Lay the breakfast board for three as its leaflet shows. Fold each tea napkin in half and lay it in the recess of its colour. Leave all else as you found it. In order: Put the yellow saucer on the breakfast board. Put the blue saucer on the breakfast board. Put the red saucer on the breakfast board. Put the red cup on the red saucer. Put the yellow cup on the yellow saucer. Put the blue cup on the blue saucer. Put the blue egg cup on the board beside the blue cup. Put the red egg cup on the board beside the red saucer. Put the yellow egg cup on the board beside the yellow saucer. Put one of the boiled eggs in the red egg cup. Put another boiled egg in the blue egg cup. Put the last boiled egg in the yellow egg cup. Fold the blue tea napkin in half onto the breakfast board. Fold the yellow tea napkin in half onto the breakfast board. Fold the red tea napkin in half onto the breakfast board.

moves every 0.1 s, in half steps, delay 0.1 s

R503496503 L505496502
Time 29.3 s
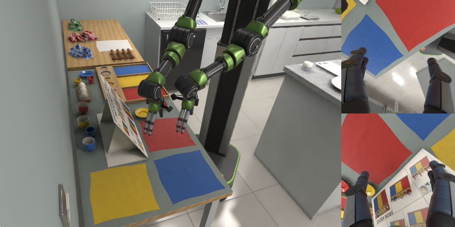C537 R494686474500600500459500409126t500425646i512574647m488574647e520600532 L530675468500600500541500591126t500575645i512426647m488426647e587588501

R503498503500504500500 L508502503498502501500
R504500505501508502500 L514510507494504501500t500499500i500501500m500501500
R506502508503518501500 L523526512486508502500
R507504512505528502500 L534542518477514503500
R506504515505538502500 L544552522472520506500t500499500i500501500m500501500
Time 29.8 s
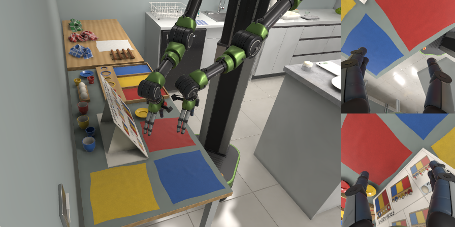C537 R494686474500600501454501411126t500425646i512574647m488574647e519600532 L532678468500600496543504590126t500574646i512427647m488427647e592596506

R506506515507544501500t500501500i500499500m500499500 L552554525470526506500
R505506517506548499500 L558548527473530507500t500497501i500502501m500502501
R505506517506548499500 L560540529476534506500t500499500i500501500m500501500
R504508520506548499500 L562532528479538507500
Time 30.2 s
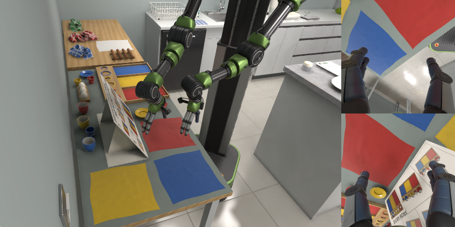C537 R494688476500600505434504425126t500426646i512573647m488573647e518600533 L540686472494598481555519581126t500572646i512428647m488428647e605611518

R504508520506548499500 L563522530483540507500
R502506521504548500500 L565516531488542507500t500498501i500501501m500501501
R501506523504548500500 L566510532490542507500t500499500i500500499m500500499
R501506523504548498500 L567508534493542505500t500498501i500502501m500502501
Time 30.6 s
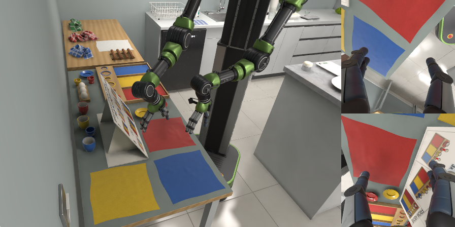C537 R495689479502600508416506446126t500426646i512573647m488573647e517603537 L549690476485595474571529564125t500571646i512429647m488429647e618620528

R500504526504548498500 L567504534495542504500t500495501i500504501m500504501
R497504529502548499500t500501500 L566500532497542503500t500499500i500501500m500501500
R495502535502548499500 L566496532498542501500t500496501i500503501m500503501
R492502538500548500500t500502501i500498501m500498501 L566494532498540501500t500501500i500499500m500499500
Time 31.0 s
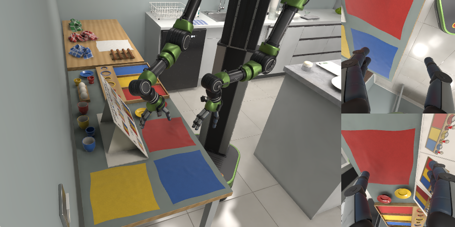C537 R494690483505599510405507471126t500427646i512573647m488573647e517608544 L560691482476594476583532545119t500568647i512432648m488432648e631625536

R491502541500548500500t500506502i500495501m500495501 L568494536500540500500t500502499i500498499m500498499
R490502543499548503500t500502500i500499500m500499500 L568494536501540497500t500501499i500499499m500499499
R489500544499548503500t500504501i500497501m500497501 L569494538503542497500t500496501i500503501m500503501
R484498548497548503500t500499500i500501500m500501500 L569492538502542495500t500499500i500501500m500501500
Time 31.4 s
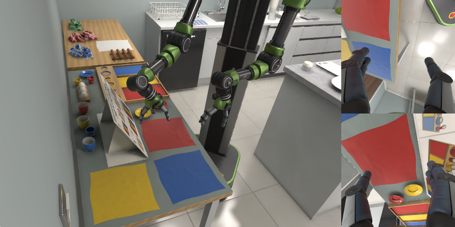C537 R493691490507599508400507498122t500431647i512570648m488570648e520615555 L570690487472594483592532524121t500569646i512431647m488431647e642626544

R481498552497546503500t500498499i500501499m500501499 L572490541504542494500t500502499i500499499m500499499
R478498555497546503500t500500499i500501500m500501500 L575488542502540490500t500501500i500499500m500499500
R478496560498546505500t500504501i500497501m500497501 L577490543502540488500t500496501i500503501m500503501
R479494561498548505500t500501500i500499500m500499500 L579490542501538487500t500499500i500501500m500501500
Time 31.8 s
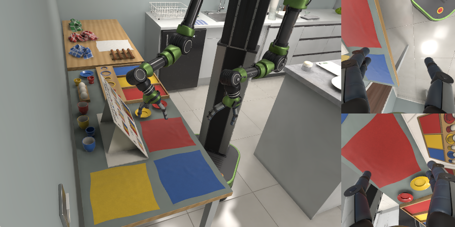C537 R489691498507600505403505525123t500431646i512570647m488570647e524620566 L582688494472596491596528502120t500569646i512431647m488431647e652627551

R480492561498548505500t500503501i500497500m500497500 L582488543501538487500t500496501i500504501m500504501
R480494559498548505500t500498499i500502499m500502499 L584488544500538485500t500502499i500499499m500499499
R479494557498548505500t500503500i500499500m500499500 L588490547499538483500t500496501i500502501m500502501
R479498557500548504500t500499499i500501499m500501499 L590492548498536481500t500501499i500499499m500499499
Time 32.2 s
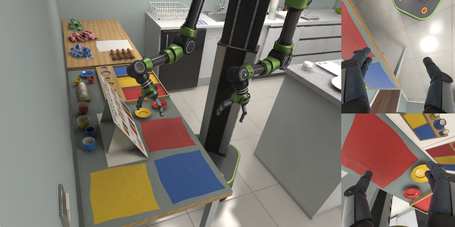C537 R486690506505600502412503547118t500433647i512568648m488568648e528623574 L594687500477597496596522484114t500566647i512434648m488434648e659626556

R479498557500548504500t500503501i500497501m500497501 L594492551498536481500t500496501i500503501m500503501
R481500556499548503500t500499500i500501500m500501500 L599490553498536481500t500502499i500499499m500499499
R480498554499548503500t500498499i500501499m500501499 L602490556497536482500t500496501i500503501m500503501
R482498554499548503500t500499500i500500499m500500499 L605490557496536485500t500502499i500498499m500498499
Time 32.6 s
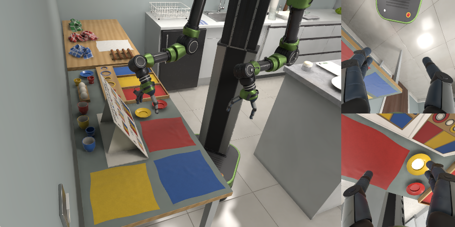C537 R482690516504600501430502572117t500434647i512568648m488568648e535626583 L611685509489599500592510461113t500565647i512435648m488435648e675621565

R484498553500548504500t500504501i500497501m500497501 L606492554496536485500t500496501i500503501m500503501
R485500552500548504500t500501500i500499500m500499500 L606490554497536488500t500502499i500499499m500499499
R485500552502548504500t500504501i500497501m500497501 L604488555498538490500t500495501i500504501m500504501
R484500553502546504500t500498499i500500499m500500499 L604486555499538494500t500503499i500498499m500498499
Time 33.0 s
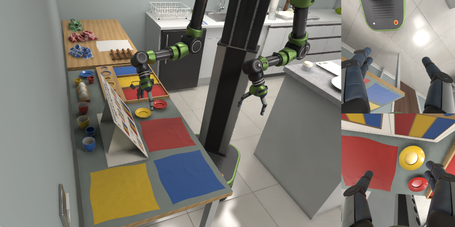C537 R479690525502600499452501588114t500435647i512566648m488566648e541627589 L628684518496600499582502443110t500563647i512436648m488436648e691612573

R483498551502544504500t500502500i500497500m500497500 L601486552499538494500t500496500i500503500m500503500
R483498542501538502500t500496498i500502499m500502499 L586486543500532496500t500503499i500499499m500499499
R488498533501530502500t500497499 L564488533501524497500t500498500i500501500m500502500
R492500521501520502500 L539492520502516499500t500504499i500498499m500498499
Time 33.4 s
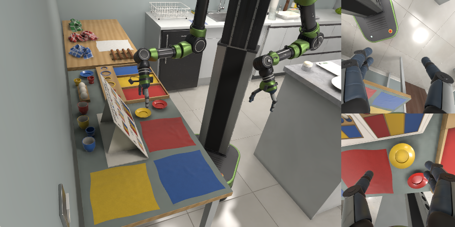C537 R476690533501600500475501597114t500434646i512565647m488565647e546627592 L644682526500600500569500427108t500562647i512437647m488437647e706600578

L519496509
R497500503
hold
hold
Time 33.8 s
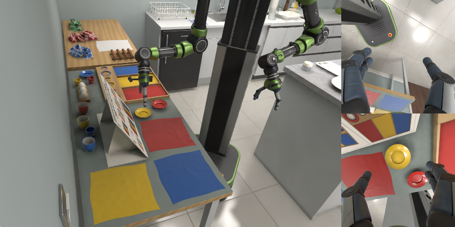C537 R475690535500600500482500598118t500432646i512567647m488567647e547627593 L648681528500600500565500424112t500565646i512436647m488436647e708597581

hold
R500502500
R501512502e500512500 L501510502e505512491
R501528502e500530500 L501528502e505530491
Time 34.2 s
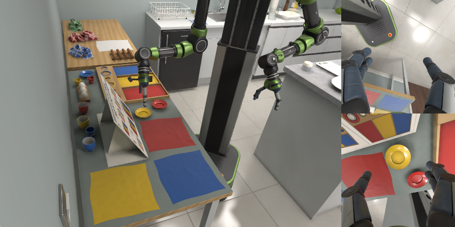C537 R475690534500600500482500598118t500432646i512567647m488567647e547627593 L648681528500600500565500424113t500565646i512436647m488436647e708597581

R501546502e500546500 L500548500e504546494
R500556500e500554500 L500556500e499554498
R500554500e499554498 L500554500e500556500
R500542500e500546500 L500542500e502546499
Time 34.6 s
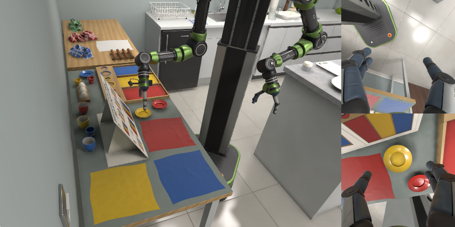C537 R475698535500600500481500598118t500432646i512567647m488567647e547635593 L648690528500600500565500424113t500565646i512436647m488436647e708605580

hold
hold
hold
hold
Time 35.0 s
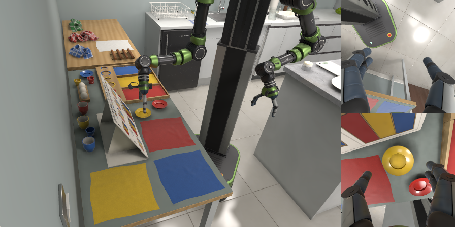C537 R475701535500600500481500598118t500432646i512567647m488567647e547638593 L648693528500600500565500424113t500565646i512436647m488436647e708609580

R500506500
R500512500i500499500m500499500
R500524500t500504501i500497501m500497501
R500536500t500502500i500499500m500499500
R500544500t500503501i500498501m500498501
